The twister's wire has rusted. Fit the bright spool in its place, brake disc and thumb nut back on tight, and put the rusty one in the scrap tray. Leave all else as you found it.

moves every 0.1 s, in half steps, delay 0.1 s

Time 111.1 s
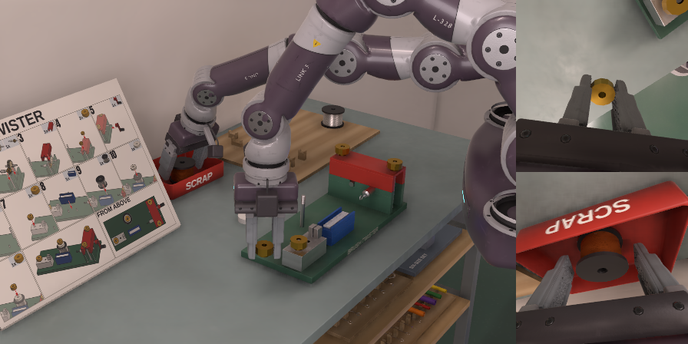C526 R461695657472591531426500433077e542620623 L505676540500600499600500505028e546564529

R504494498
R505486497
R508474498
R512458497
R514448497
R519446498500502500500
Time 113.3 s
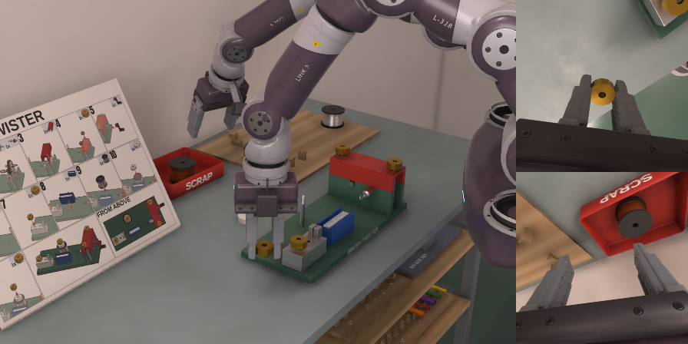C526 R477672659477590536416500445077e549584623 L505676540500600499600500505028e546564529

hold
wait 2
R503498501
R501496511502500504500
R495492527506502508500
R489486545512502512500
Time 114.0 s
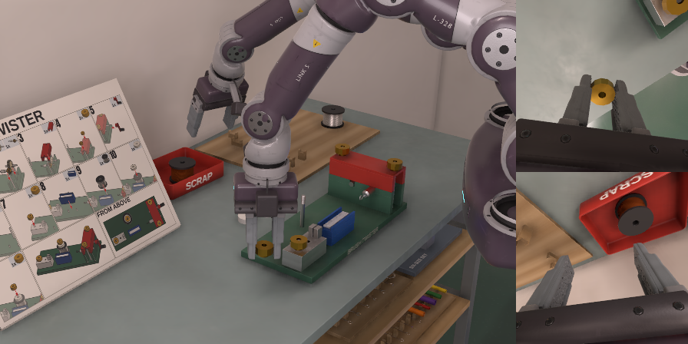C526 R477672661475590537416500445077e549585624 L505676540500600499600500505028e546564529

R485484561515500517500
R482478573517498521500
R479474581519496524500
R478472582518494527500
R479474575516488528500
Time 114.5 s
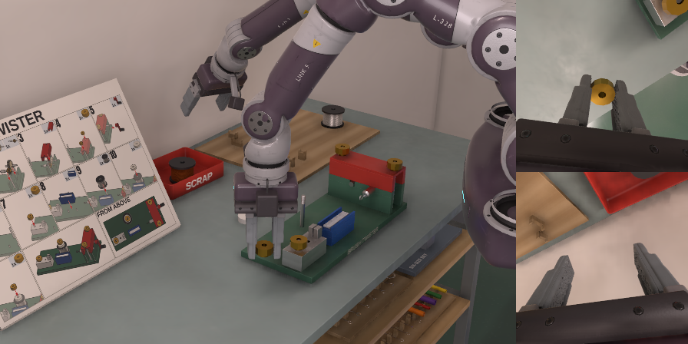C526 R472667679460578548418493444077e550586630 L505676540500600499600500505028e546564529

R483478566511482528500
R491488555503478525500
R503500543495474518500
R518510538489474510500
R539512543485478505500
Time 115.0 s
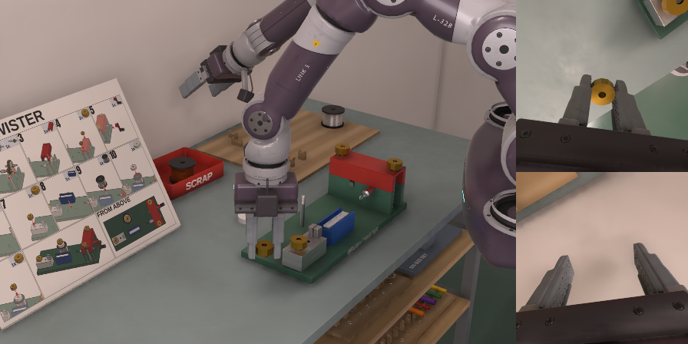C526 R469665695437566541432479430077e555587641 L505676540500600499600500505028e546564529

R564514553480484496500
R589520559478490486500
R614528565476496478500
R632532565477502471500
R646532562481508465500
